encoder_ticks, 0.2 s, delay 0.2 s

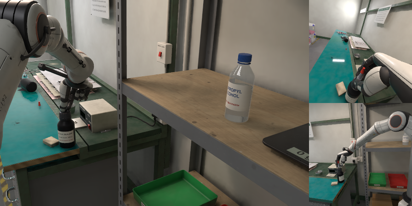R joints -102 50 68 40 27 -41, -222 795 178, -34 4 -94, -24 96 13, 9, tips 26 54 174, 33 86 177, 9 83 174, -14 61 80, -31 59 73. Torso joints 530. Camera 368 -183 625, -20 91 -36, 97 23 3
886,2617,2823,2505,2350,1579,9,26,54,174,33,86,177,9,83,174,-14,61,80,-31,59,73,530

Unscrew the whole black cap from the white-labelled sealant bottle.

883,2655,2783,2426,2391,1580,0,24,72,168,31,73,173,9,74,172,-14,62,79,-31,59,72,529
